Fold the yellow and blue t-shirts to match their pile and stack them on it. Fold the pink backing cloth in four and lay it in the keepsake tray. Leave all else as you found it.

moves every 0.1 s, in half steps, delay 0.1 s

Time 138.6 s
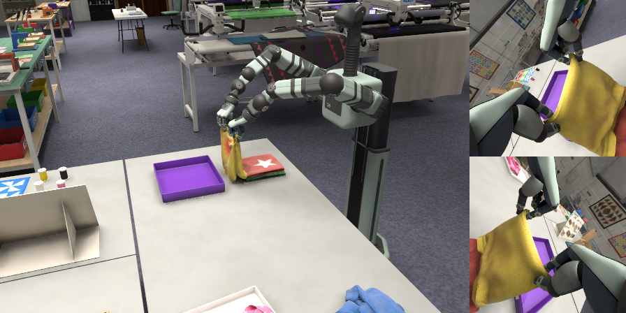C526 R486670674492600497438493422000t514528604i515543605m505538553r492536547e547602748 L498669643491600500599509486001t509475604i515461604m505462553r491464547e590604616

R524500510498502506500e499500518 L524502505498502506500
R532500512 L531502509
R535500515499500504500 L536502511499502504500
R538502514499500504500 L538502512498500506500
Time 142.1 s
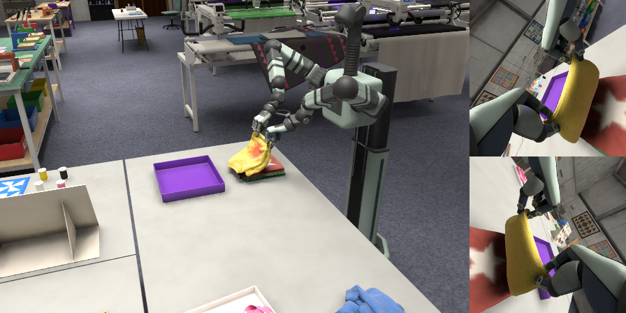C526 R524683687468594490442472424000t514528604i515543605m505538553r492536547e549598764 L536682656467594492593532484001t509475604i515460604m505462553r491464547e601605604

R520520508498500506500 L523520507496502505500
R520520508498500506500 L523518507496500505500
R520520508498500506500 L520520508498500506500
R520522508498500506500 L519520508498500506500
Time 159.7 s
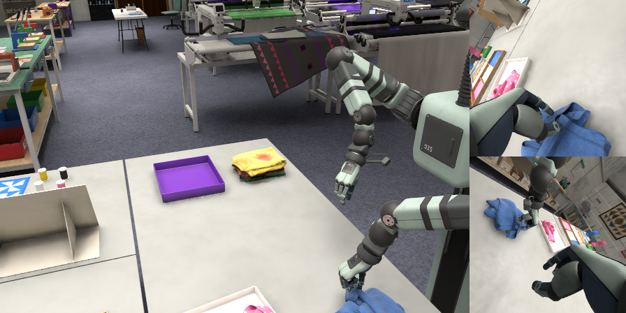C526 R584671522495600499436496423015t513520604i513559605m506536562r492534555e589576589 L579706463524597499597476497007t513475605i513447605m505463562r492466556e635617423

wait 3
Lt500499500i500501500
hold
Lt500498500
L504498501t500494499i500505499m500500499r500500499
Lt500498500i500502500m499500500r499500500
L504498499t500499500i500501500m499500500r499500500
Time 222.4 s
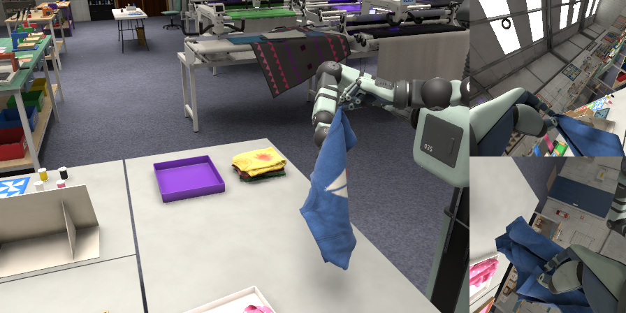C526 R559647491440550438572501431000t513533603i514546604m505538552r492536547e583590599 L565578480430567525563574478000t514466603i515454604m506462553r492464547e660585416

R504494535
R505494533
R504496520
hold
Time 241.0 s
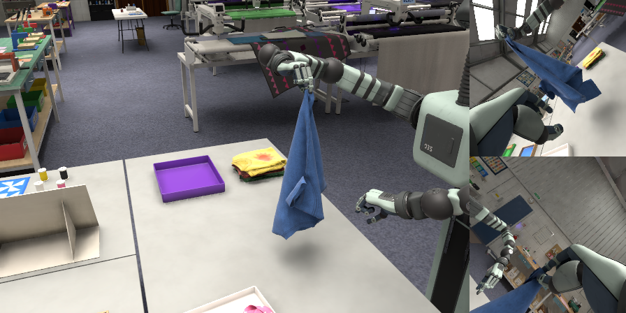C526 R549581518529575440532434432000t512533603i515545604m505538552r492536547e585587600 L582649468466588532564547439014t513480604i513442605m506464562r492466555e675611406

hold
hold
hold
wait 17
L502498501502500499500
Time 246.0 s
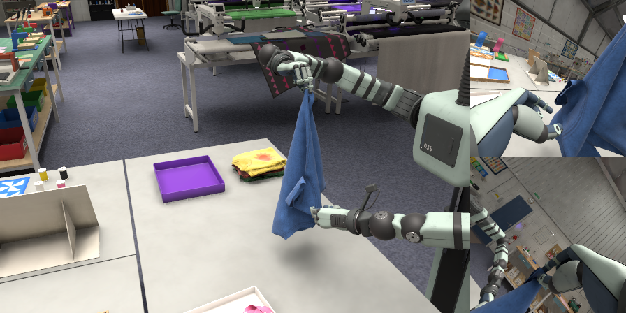C526 R549581518529575440532434432000t512533603i515545604m505538552r492536547e585587601 L557656486487534593599500514013t513479604i513442605m506464562r492466555e650626414

R510500501 L514496475485504502500
R517502499502498501500 L525492453474506503500
R521504498501496502500 L534490443469508505500e532474483
R524504497501496502500 L535490442469510505500
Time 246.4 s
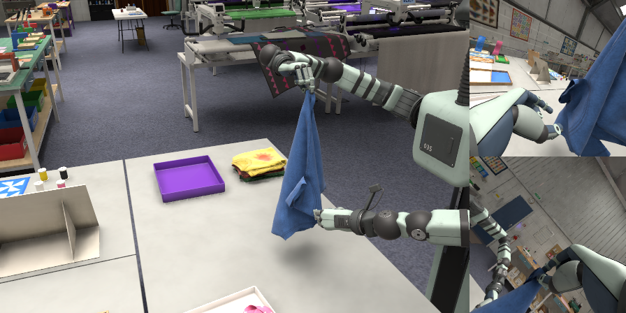C526 R550582518529575441532434432000t512533603i515545604m505538552r492536547e585587602 L559656481488543589599503512013t513479604i513442605m506464562r492466555e653622412

R521506498502496501500 L533492445467510505500
R521508498502496501500 L529494452467508505500
R523510501502496501500 L529496459468508503500
R525510501502496501500 L529496461467510505500
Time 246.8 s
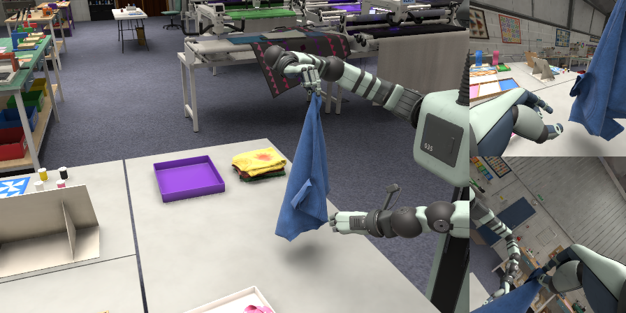C526 R555583517530576443535435432000t512533603i515545604m505538552r492536547e586586603 L566655468492563577600508504013t513479604i513442605m506464562r492466555e661616409

R528510498503496503500 L529500465467510505500
R531510493 L532504470469508505500
R536512492504498501500 L536508471469508505500
R537516495504496501500 L537514474468510503500
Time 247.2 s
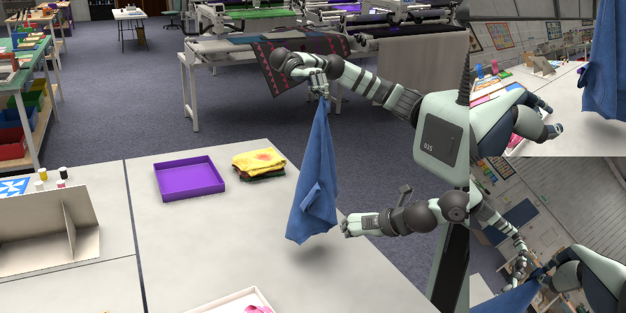C526 R560586516530578445538437432000t512533603i515545604m505538552r492536547e587585606 L573655460494580560599512495013t513479604i513442605m506464562r492466555e667611407

R540514493503496503500 L537518476468510503500
R540518493503496503500 L536524478467508505500
R540518493503496503500 L537524480467508505500
R537518495502496501500 L537524482467508505500
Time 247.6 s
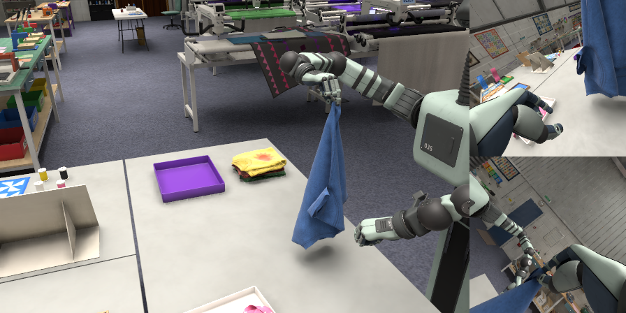C526 R568590515531580448540440431000t512533603i515545604m505538552r492536547e590584609 L581660454494592540598512485013t513479604i513442605m506464562r492466555e672610406

R535520496502496501500e501506504 L531522487467508505500
R528522496503496503500e501506504 L524520491469508505500
R521520498503496503500e498502499 L516514495470510503500
R515520500504496501500 L511508499470508503500
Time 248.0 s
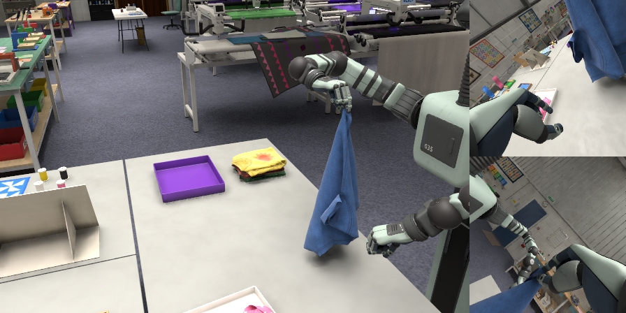C526 R575595513531581451543442431000t512533603i515545604m505538552r492536547e591584611 L587665449493598517597511477013t513479604i513442605m506464562r492466555e676610406

R504522501504500501500 L506502502480504502500
R498524501505506504500
R489526503505508504500
R483526507503508503500
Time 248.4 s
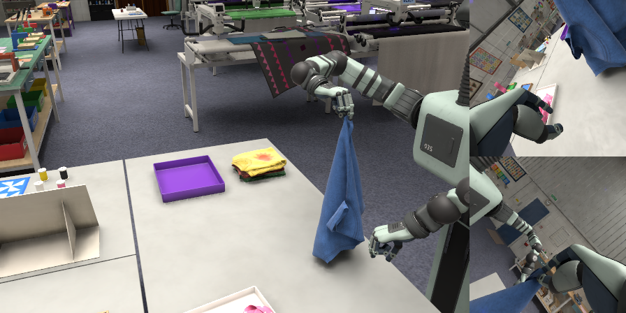C526 R576600513530583453544445429000t512533603i515545604m505538552r492536547e591583612 L588666449492600502595509471013t513479604i513442605m506464562r492466555e674609406

R474528509503508503500
R468532509505508504500
R466532508506508502500
R465530510506508502500
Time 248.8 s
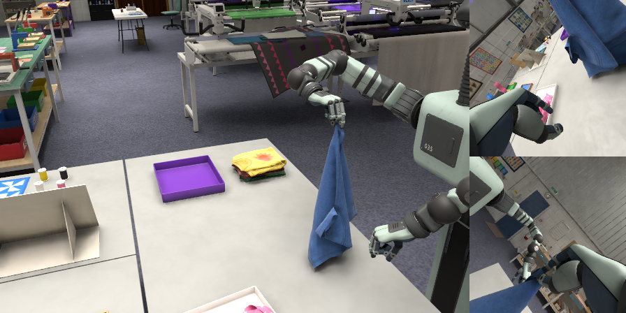C526 R570607514525585454540448425000t512533603i515545604m505538552r492536547e591583612 L588666449492600503595509471013t513479604i513442605m506464562r492466555e674609406

R465532512505508504500
R465534512505508504500
R467534511505506504500
R468534509503508503500
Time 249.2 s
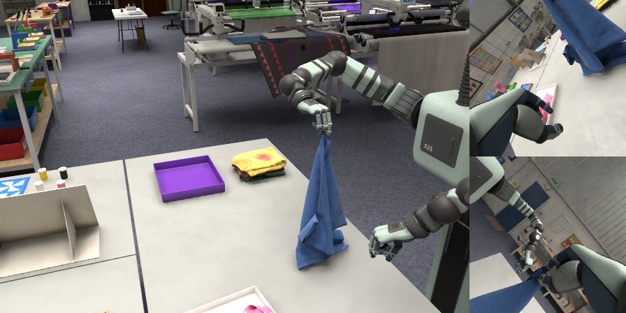C526 R562614516521588456537452420000t512533603i515545604m505538552r492536547e590584610 L588666449492600503595509471013t513479604i513442605m506464562r492466555e674609406

R470534508504512501500
R472532508504516501500
R474530509506518502500
R474530509506518502500
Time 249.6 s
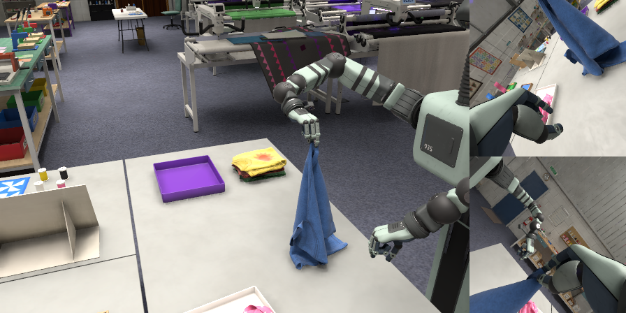C526 R554622518516589458530455416000t512533603i515545604m505538552r492536547e589585609 L588666449492600503595509471013t513479604i513442605m506464562r492466555e674609406

R474530509504516501500
R474530509504516501500
R472528508504518501500
R473526506504518501500
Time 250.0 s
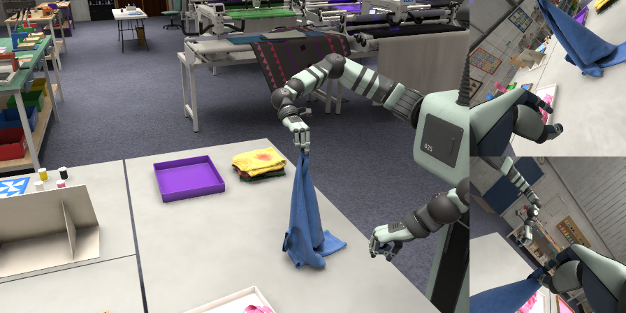C526 R548629519510591459519458411000t512533603i515545604m505538552r492536547e589586610 L588666449492600503595509472013t513479604i513442605m506464562r492466555e674609406

R475530507504518501500
R477534508506516502500
R477534508506516502500
R477532508504518501500
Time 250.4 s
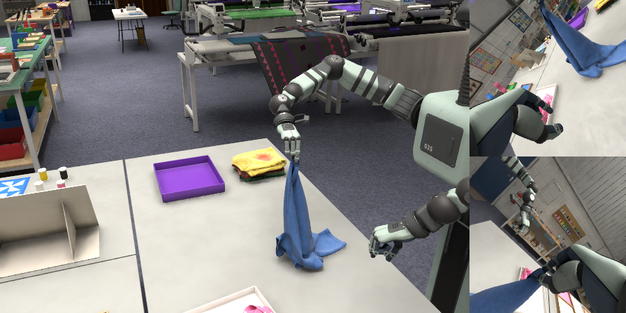C526 R541636521505592462508461408000t512533603i515545604m505538552r492536547e588587609 L588666449492600503595509471013t513479604i513442605m506464562r492466555e674609406

R477530508504518501500
R477530508504518501500
R475532507504518501500
R475532507504516501500
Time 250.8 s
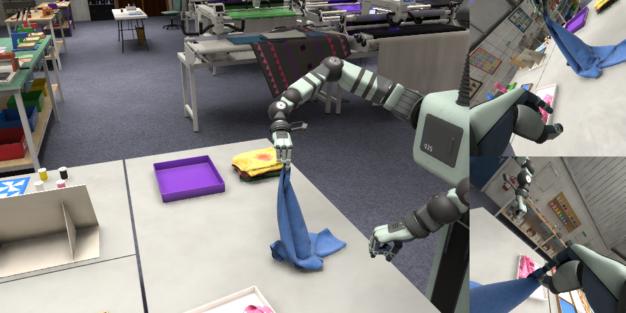C526 R535643522499593464495464407000t512533603i515545604m505538552r492536547e587589609 L588666449492600503595509471013t513479604i513442605m506464562r492466555e674609406

R477532508504516501500
R477532508504518499500
R477532508502518499500
R477532508502518501500
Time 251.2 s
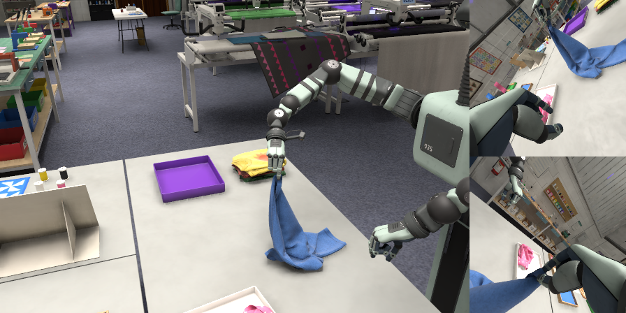C526 R529651524495594468483467407000t512533603i515545604m505538552r492536547e586591608 L588666449492600503595509471013t513479604i513442605m506464562r492466555e674609406

R479532508502518501500e489524495
R479532508502516499500
R478534510502516499500
R477532508502518499500
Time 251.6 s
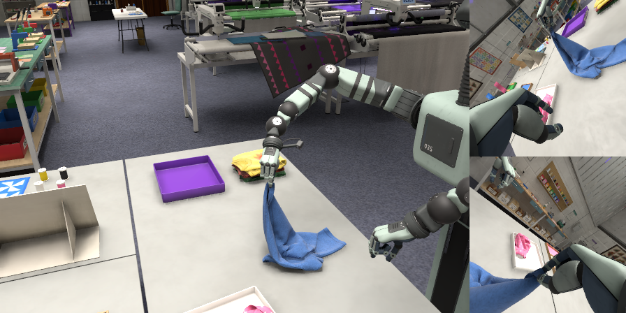C526 R524658525492595470471469409000t512533603i515545604m505538552r492536547e584595607 L588666449492600503595509471013t513479604i513442605m506464562r492466555e674609406

R477532508502518499500
R479532508502518501500
R479534508504516501500
R479534508504516499500
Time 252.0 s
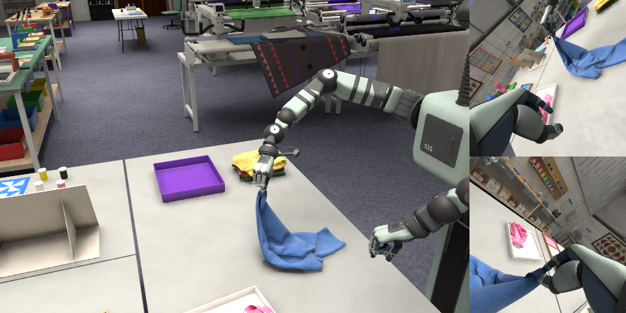C526 R518666527489596473459471414000t512533603i515545604m505538552r492536547e582598605 L588666449492600503595509471013t513479604i513442605m506464562r492466555e674609406

R479534508502518499500
R479534508502518501500
R479534508502516501500
R481534509502516499500
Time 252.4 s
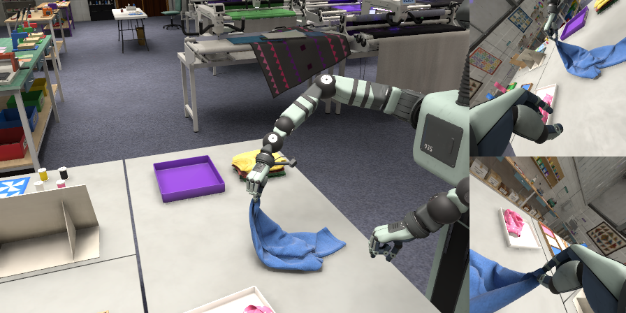C526 R513674529486596477448473419000t512533603i515545604m505538552r492536547e581602601 L588666449492600503595509471013t513479604i513442605m506464562r492466555e674609406

R481534509502516501500
R483536509500516500500
R483536507500514500500
R484534505499514502500
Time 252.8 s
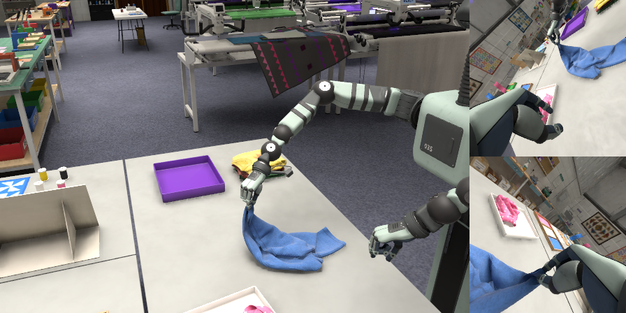C526 R508682531484597480438475425000t512533603i515545604m505538552r492536547e579607598 L588666449492600503595509471013t513479604i513442605m506464562r492466555e674609406

R484536505499514502500
R485538508500514500500
R483536507500514500500
R484534505500514500500
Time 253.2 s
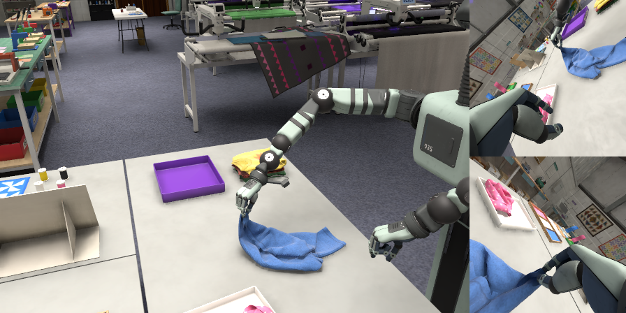C526 R504690532482597482431474432000t512534603i515545604m505538552r492536547e578613595 L588666449492600503595509471013t513479604i513442605m506464562r492466555e674609406

R486536506500514500500
R488534507500512500500
R492520506499508502500
hold
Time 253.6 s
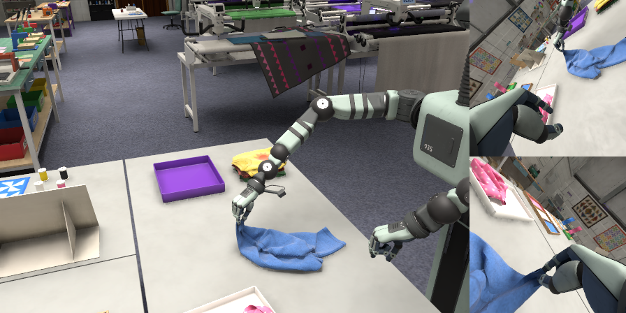C526 R500699533481597484424475440000t512534603i515545604m505538552r492536547e577620590 L588666449492600503595509472013t513479604i513442605m506464562r492466555e674609406

hold
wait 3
L501500502
L501500502
L501500502
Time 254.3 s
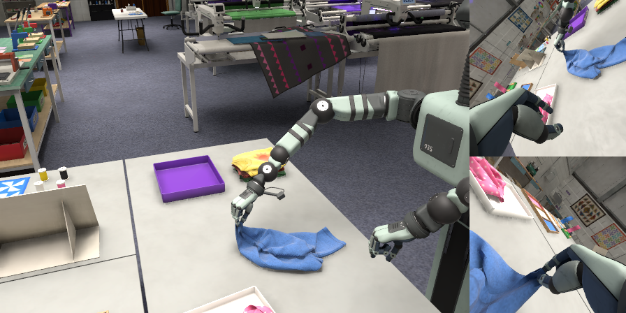C526 R500699533480597484424474441000t512534603i515545604m505538552r492536547e577621590 L588667449492600503595509472013t513479604i513442605m506464562r492466555e674609406

hold
hold
R495516503
R490532505
R492532506
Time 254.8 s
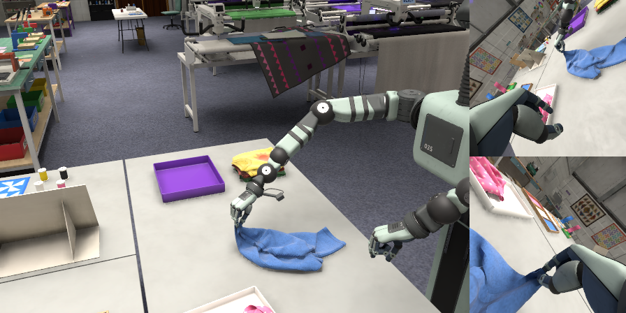C526 R499702533480597484424474441000t512534603i515545604m505538552r492536547e577622589 L588667449492600503595509472013t513479604i513442605m506464562r492466555e674609406

R494522505
R499510504500500500500t502507498i501494498m500500502r500499502
Rt501499500i499501500m500499506r500499504
Rt501494501i499506501m500499508r500497506
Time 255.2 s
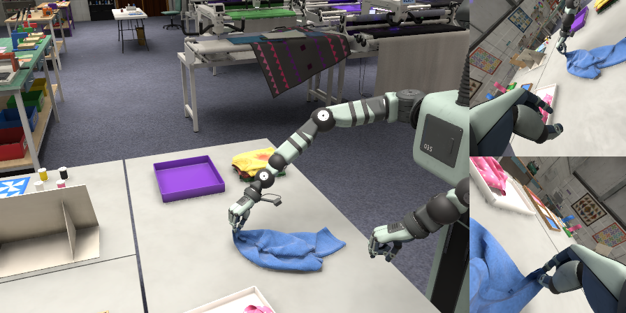C526 R497706534480597484424474440000t512533603i515546604m505537554r492535548e578628586 L588667449492600503595509471013t513479604i513442605m506464562r492466555e674609406

Rt501493501r500498506
Ri499505501m500500504r500499505
hold
Rt500495500i499505500m500500502
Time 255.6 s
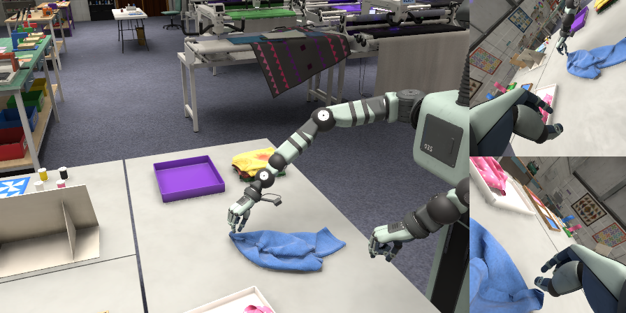C526 R497706534480597484424474440004t513527604i513552605m505536561r492533555e578628586 L588667449492600503595509472013t513479604i513442605m506464562r492466555e674609406

Rt500494500i499506500
hold
hold
hold
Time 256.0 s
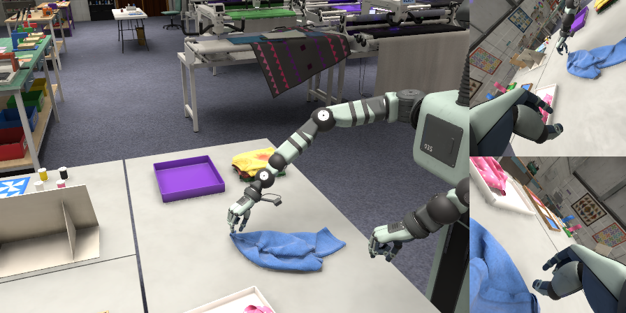C526 R497706534480597484424474440013t513521604i513557605m505536563r492533556e578627586 L588667449492600503595509471013t513479604i513442605m506464562r492466555e674609406

R501496502500498500500
R505490506501492498500
R510482509502486499500
R516468515502484499500
R523454522503484497500e502464540
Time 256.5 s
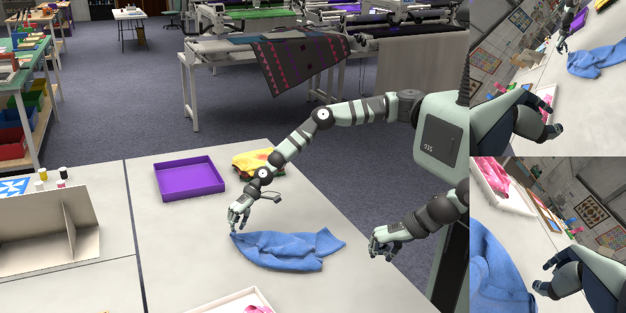C526 R498704535482597484427475436014t513521604i513558606m505536563r492533556e578626587 L588667449492600503595509471013t513479604i513442605m506464562r492466555e674609406

R529442530503482497500e504454549
R535434536501482496500e508442550 Le496498501
R538424541501484498500
R538424541502484499500
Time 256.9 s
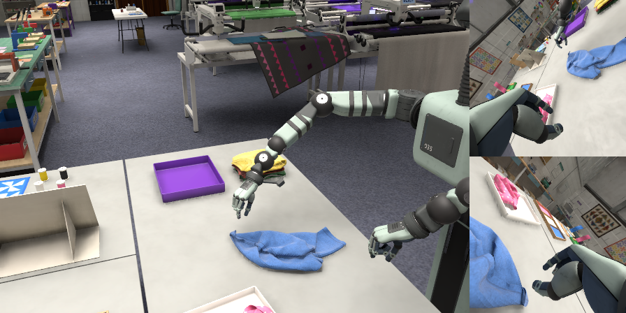C526 R504693540486598483436478427014t513521604i513558606m505536563r492533556e579615598 L588667449492600503595509471013t513479604i513442605m506464562r492466555e674608406

R525450527
R510482509501496498500
hold
hold
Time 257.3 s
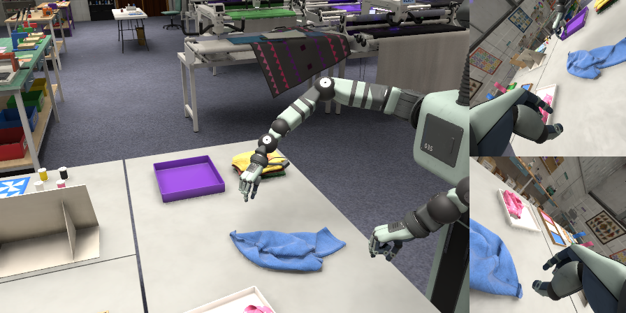C526 R509682546487598483441479422014t513521604i513558606m505536563r492533556e582605606 L588666449492600503595509472013t513479604i513442605m506464562r492466555e674608406

hold
hold
hold
R502496501
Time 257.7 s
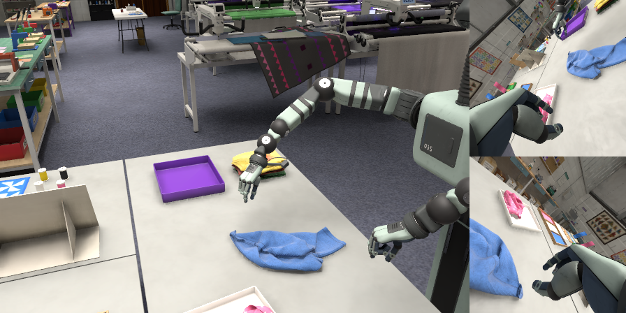C526 R509682546488598483441479422014t513521604i513558606m505536563r492533556e582605606 L588667449492600503595509471013t513479604i513442605m506464562r492466555e674608406

hold
R502498501
hold
hold
B500497500
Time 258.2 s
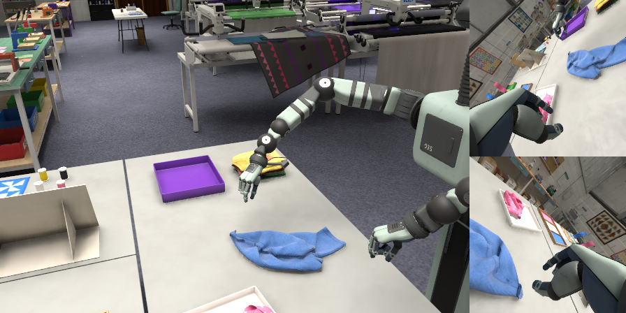C526 R508682546488598483441480422014t513521604i513558606m505536563r492533556e582605606 L588667449492600503595509472013t513479604i513442605m506464562r492466555e674608406

B501488501
B502475501
B503462502
B504452502
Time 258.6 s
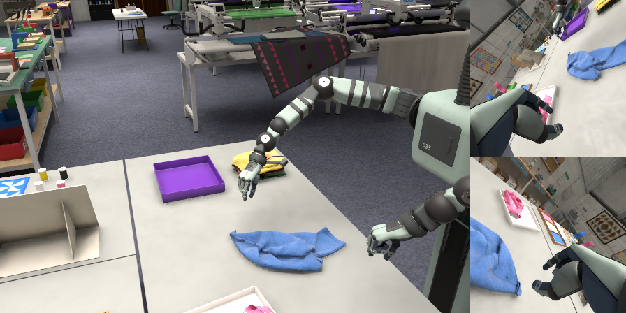C526 R507681549488598484442480421014t513521604i513558606m505536563r492533556e579605611 L587667452491600503596509472013t513479604i513442605m506464562r492466555e672608411

B505445503
B505442503
B505443503
B505446502
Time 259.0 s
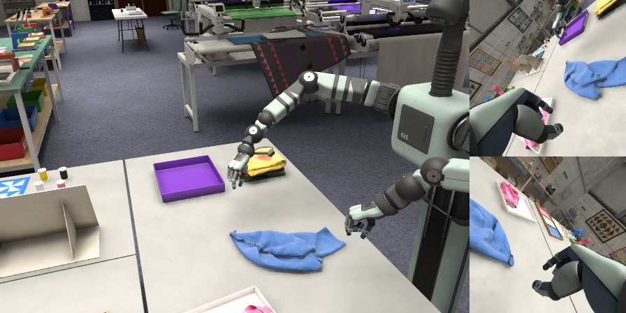C526 R497682571488598483442479421014t513521604i513558606m505536563r492533556e570605631 L578666475492600502596509472013t513479604i513442605m506464562r492466555e664608433

B504451502
B503460502
B503472502
B502485501
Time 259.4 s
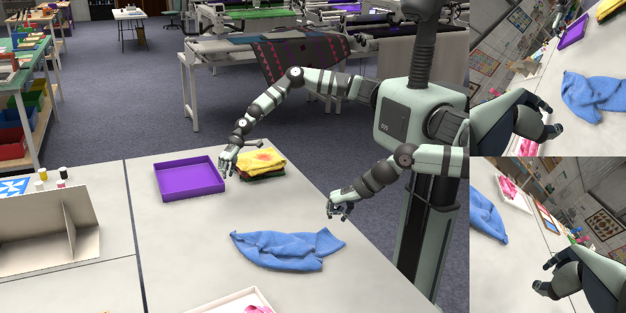C526 R489682590488598483443479421014t513521604i513558606m505536563r492533556e561605650 L570666494492600502596508473013t513479604i513442605m506464562r492466555e657608452

hold
hold
hold
hold
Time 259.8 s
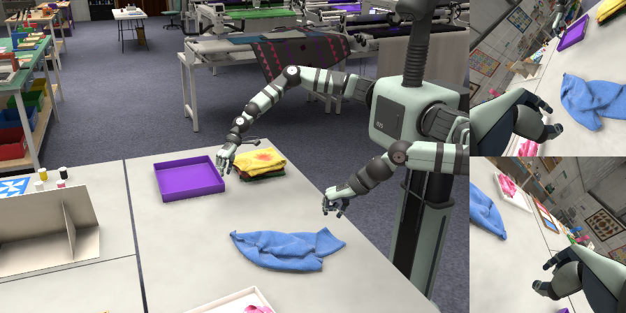C526 R488682592488598483443480421014t513521604i513558606m505536563r492533556e559605654 L569667497492600503596509473013t513479604i513442605m506464562r492466555e656609456

hold
hold
hold
hold
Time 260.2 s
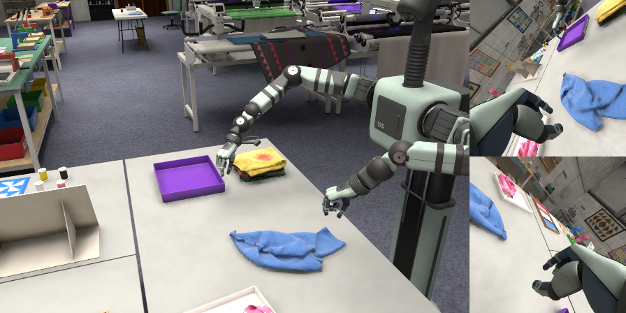C526 R487682593488598483443479421014t513521604i513558606m505536563r492533556e559605654 L569667497492600502596509473013t513479604i513442605m506464562r492466555e656608456

hold
L504516507501488498500
L503534518501474498500
L502542520499470498500
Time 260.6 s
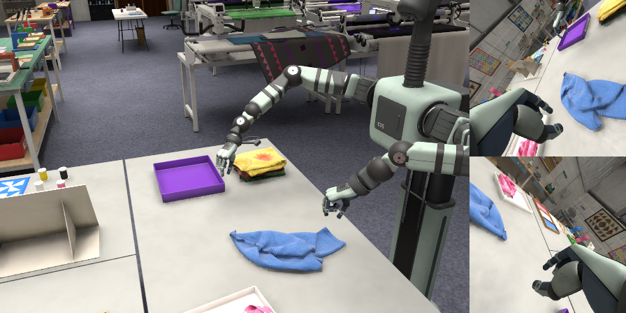C526 R488682592488598483443479421014t513521604i513558606m505536563r492533556e559605654 L569668497492600503597508477013t513479604i513442605m506464562r492466555e655609456

L503542518499470496500
L505540518501470496500
L505538518501470496500
L505536516499472496500
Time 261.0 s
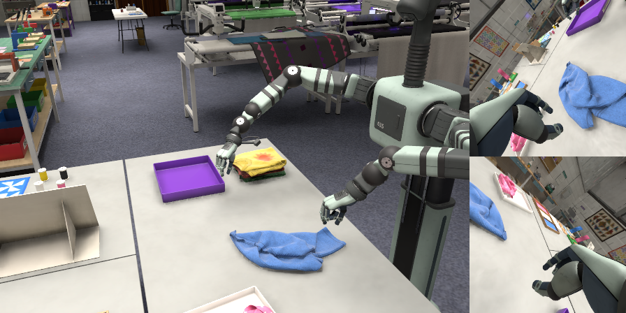C526 R487682592488598483443479421014t513521604i513558606m505536563r492533556e559605654 L569677501495600501600505500013t513479604i513442605m506464562r492466555e646610457

L504536516499472496500
L504534516499470496500
L504532516499470496500
L503530518499470498500e430512537
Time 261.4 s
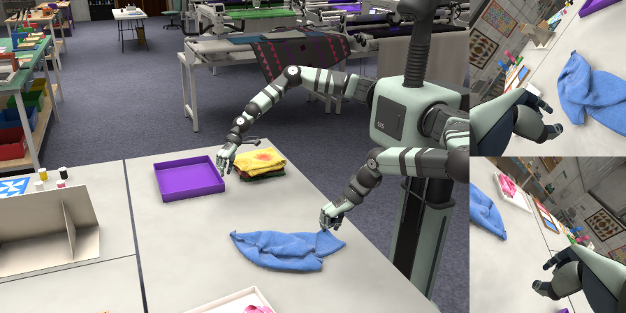C526 R488682592488598483443479421014t513521604i513558606m505536563r492533556e559605654 L570686505498600500598502522013t513479604i513442605m506464562r492466555e634610461

L503530518501470498500t500501500i500499500e431512540
L505530518501470498500e428502549
L505528518501470498500t500501500e426494557
L505526518500468500500e426494565
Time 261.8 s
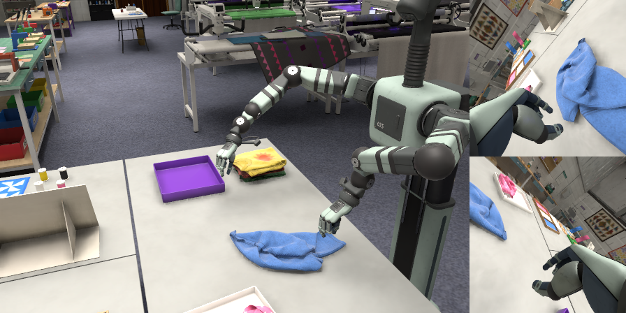C526 R487682592488598483443479421014t513521604i513558606m505536563r492533556e559605654 L571693508500600500590500543014t513479604i513442605m506464562r492466555e618611470

L505526518500468500500t500501500e430494571
L504526520500468500500e437494575
L506524521499470502500t500501500i499499500e446500573
L507524519499470502500e456502570
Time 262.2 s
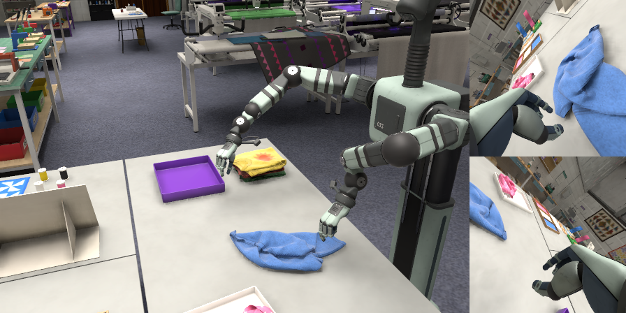C526 R487682592488598483443479421014t513521604i513558606m505536563r492533556e559605654 L571699512500600500578500563015t512480604i513442605m506464562r492466555e604610485

L505524516500468500500t500501500i500498500e463506566
L504524514500468500500i500499500e468506563
L505526510500470500500t500501500i500499500e474510557
L504526507500470500500t500501500e480510552
